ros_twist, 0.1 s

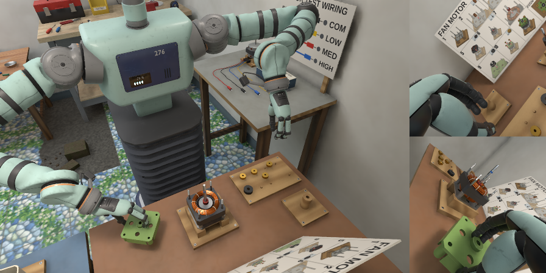R 428 -192 67, 13 20 -97, 54 81 24, 47, tips 13 10 105, 20 69 106, 5 71 105. L 427 247 201, 0 0 -100, -99 15 0, 21, tips 13 -22 105, 20 -55 105, 5 -56 106. Base. Camera 833 -146 664, -69 30 -66, 43 90 -5

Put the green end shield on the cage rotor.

right_twist: {linear: {x: 0.003, y: 0.001, z: 0.127}, angular: {x: 0.00, y: 0.01, z: -0.04}}
right_gripper: {position: 0.032}
right_thumb: {thumb_x: 0.000, thumb_y: 0.000, thumb_z: 0.000}
right_index: {index_x: 0.000, index_y: 0.000, index_z: 0.000}
right_middle: {middle_x: 0.000, middle_y: 0.000, middle_z: 0.000}
left_twist: {linear: {x: 0.000, y: 0.000, z: 0.000}, angular: {x: 0.00, y: 0.00, z: 0.00}}
left_gripper: {position: 0.021}
left_thumb: {thumb_x: 0.000, thumb_y: 0.000, thumb_z: 0.000}
left_index: {index_x: 0.000, index_y: 0.000, index_z: 0.000}
left_middle: {middle_x: 0.000, middle_y: 0.000, middle_z: 0.000}
cmd_vel: {linear: {x: 0.000, y: 0.000}, angular: {z: 0.00}}
